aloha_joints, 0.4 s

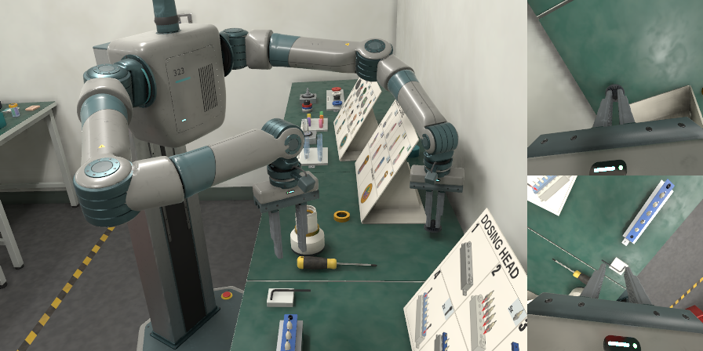R joints 78 43 -82 112 -99 93 -79, 562 -206 168, 0 0 -100, -55 -84 0, 44. L joints 86 23 -115 64 95 -70 -32, 729 236 46, -3 10 -99, -96 -29 0, 12. Torso joints 768. Base. Camera 1086 -921 780, -57 70 -44, 80 60 -9
[1.508, 0.405, -2.005, 1.116, 1.662, -1.220, -0.561, 0.10, 1.358, 0.745, -1.431, 1.949, -1.723, 1.618, -1.370, 0.35, 0.768, 0.000, 0.000, 0.000]

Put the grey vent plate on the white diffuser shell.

[1.516, 0.408, -2.003, 1.133, 1.662, -1.226, -0.551, 0.00, 1.358, 0.745, -1.431, 1.950, -1.723, 1.618, -1.370, 0.35, 0.768, 0.000, 0.000, 0.000]
